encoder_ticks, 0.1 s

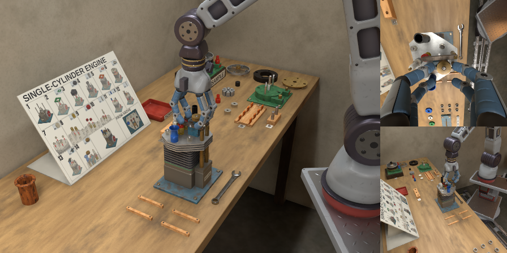R joints 21 11 118 0 51 -165, 696 -159 233, 0 0 -100, -81 59 0, 33, tips 18 -24 147, 18 25 147, -18 24 147, -18 -24 147. Torso joints 399. Base. Camera 755 753 761, -5 -85 -52, -100 6 0
2290,2173,3385,2051,2634,167,33,18,-24,147,18,25,147,-18,24,147,-18,-24,147,399,0,0,2048

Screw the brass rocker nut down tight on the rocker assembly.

2291,2173,3386,2051,2633,172,30,18,-22,147,18,22,147,-18,22,147,-18,-22,147,399,0,0,2048
